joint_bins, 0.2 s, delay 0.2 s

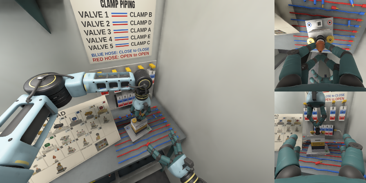R joints -38 37 -22 135 8 9 94, 357 -65 1011, 77 64 7, 64 -77 0, 112, tips 19 -66 131, 19 66 131, -19 66 131, -19 -66 131. L joints 98 24 -96 95 -83 87 15, 462 46 1049, 0 1 -100, 58 -82 0, 18, tips 19 17 130, 19 -17 130, -19 -3 131, -19 7 130. Torso joints 757. Base. Camera 137 13 1469, 77 12 -62, 16 -99 0

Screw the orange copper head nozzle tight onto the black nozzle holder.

128 128 128 128 128 128 128 255 128 128 128 128 128 128 128 128 128 128 128 128 127 129 129 130 127 128 109 8 128 128 128 128 128 128 128 128 128 128 128 128 128 128 128 128
